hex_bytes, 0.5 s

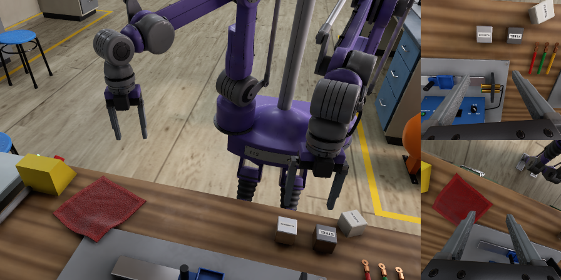R -197 518 669, 4 100 -3, 100 -4 6, 58. L 225 521 450, 0 99 -10, 99 -2 -11, 80. Camera 738, 2 62 78, 100 -3 0

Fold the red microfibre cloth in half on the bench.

56B458AD07517983DF69AB57C09A397B16AF5FB09A
